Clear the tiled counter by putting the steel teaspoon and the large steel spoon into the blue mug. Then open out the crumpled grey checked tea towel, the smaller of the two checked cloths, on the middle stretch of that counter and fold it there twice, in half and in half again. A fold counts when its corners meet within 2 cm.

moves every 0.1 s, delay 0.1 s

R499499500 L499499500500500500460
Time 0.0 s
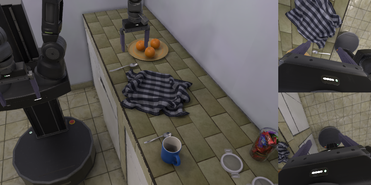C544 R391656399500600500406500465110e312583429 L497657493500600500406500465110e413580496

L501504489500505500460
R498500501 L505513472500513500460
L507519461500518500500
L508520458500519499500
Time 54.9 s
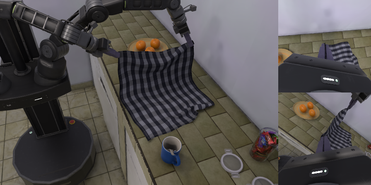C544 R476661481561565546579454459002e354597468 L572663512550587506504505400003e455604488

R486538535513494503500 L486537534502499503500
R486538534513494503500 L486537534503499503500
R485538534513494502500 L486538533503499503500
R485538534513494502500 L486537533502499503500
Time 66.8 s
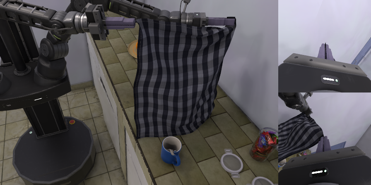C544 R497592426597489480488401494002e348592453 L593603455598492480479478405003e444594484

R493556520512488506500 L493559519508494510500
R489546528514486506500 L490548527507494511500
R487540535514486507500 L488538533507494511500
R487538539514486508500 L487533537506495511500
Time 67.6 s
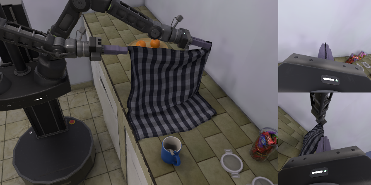C544 R489633452598513516518411459002e344593432 L585644481596527497499495400003e441592487

R486539536511488511500 L485534536505496512500
R485539535511488511500 L486534537505497512500
R485538536510488511500 L486533536504497512500
R486538535509489512500 L485534536504497512500
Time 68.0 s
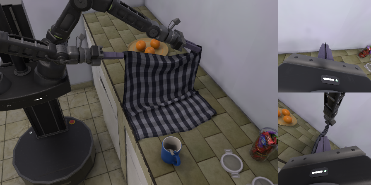C544 R483651468590524536540424449002e347601420 L579659497590543505504503400003e441592489

R486539535508490513500 L485534534504497512500
R485539535508490513500 L486535535503497512500
R485538536507490513500 L486534535502497512500
R485538535506491514500 L485533537502498512500
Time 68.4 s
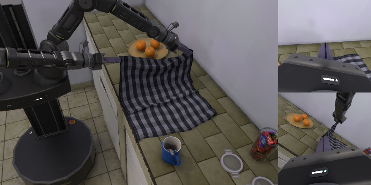C544 R478668483578535552561440448002e353615410 L574675512580559512508509401003e444594493

R485539535505491514500 L485534536502498512500
R485540536504492514500 L485534536502498512500
R486539536504492514500e520529510 L486534535501499512500
R485538536503492514500e520526514 L485534536501499512500
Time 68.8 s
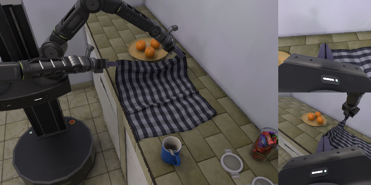C544 R472686499562546564578458454002e361631408 L568691527568572516508514401003e449599499

R485539535502493514500e520526517 L485534536501498512500
R485539535501494514500 L486534535500499511500
R486538534500494513500 L486534535499499511500
R488532530499494513500 L489524526499499509500
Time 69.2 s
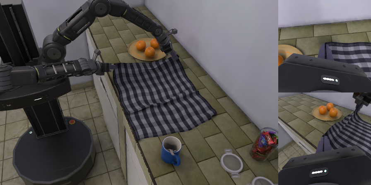C544 R466704514544555571590478461002e370642415 L562707543554583517507516401003e455607506

R490526523498494512500 L494510511500499505500
R493514513499497508500
hold
hold
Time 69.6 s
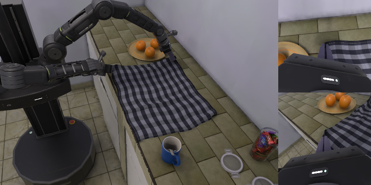C544 R463713523531561573594491467002e375648425 L560711548548586517507516401003e458611509

hold
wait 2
R500499499 L500499500
R501499499
hold
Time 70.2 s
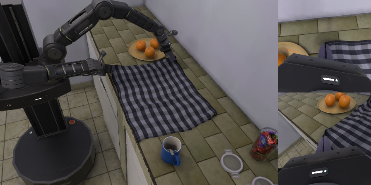C544 R464713522531561572594491467002e375648425 L560711548548586517507516402003e458612509

hold
hold
R493504505506500500500 L499505503499499502500
R489508510512501501500 L498511506498498504500
R488509512515502501500 L497514507497498506500
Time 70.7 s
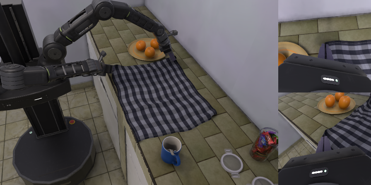C544 R463713523531559574594492467002e375651424 L560712549547587517508515401003e459613509

R489506511515502500529 L497512506497498505527
R492503506509501500500 L498507504498498503500
R496500502
hold
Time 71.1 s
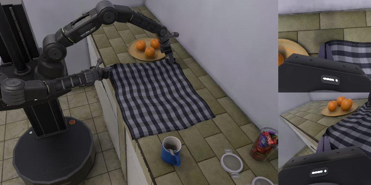C544 R459717527533544583593499464002e372665419 L560718551540591515510512401003e462619511

hold
hold
hold
hold
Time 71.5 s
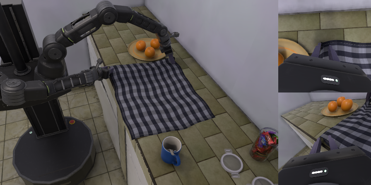C544 R458717527533544584593499464031e372665419 L560718551540591515510512401030e462619511

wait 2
R499498499500500500507 L498497501500500500510
R495491491 L497487506500498500500
R492484483 L495477512499495500500
R493486485 L495481510499490499500
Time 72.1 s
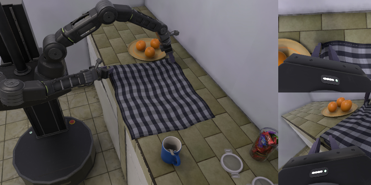C544 R457714525533544583593499464038e372664417 L559714553539591516512512401031e461618511

R496493494 L497491506498485499500
R498497497 L499497503498483499500
R498497497 L499498503498483499500
R498497497 L498498502498483499500
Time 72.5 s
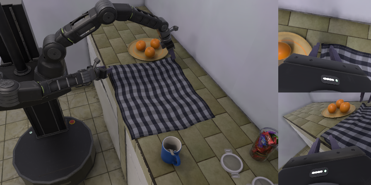C544 R456711521533544583593500464038e369661413 L558710556536591522534509406040e461617509

R498497497 L498497503498483500500
R498497497 L498497503498483500500
R498497496 L498497503498483499500
R497497496 L498497503498484499500
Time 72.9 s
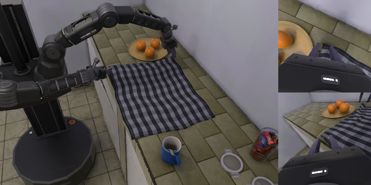C544 R456710520533544583593500464038e369660412 L558710557530591527557506418040e464619506

R497496497 L498497502497484499500
R497497498 L498498502497483499500
R498497497 L499498502498483499500
R498497497 L498498502498484499500
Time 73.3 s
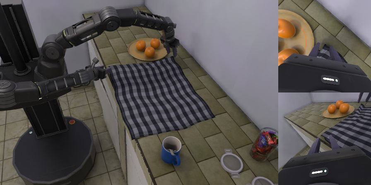C544 R455709519533544584593500464038e368659411 L558709558524592531576501435040e466623504

R498497497 L498497503498485499500
R498498498 L498498502499490500500
hold
hold
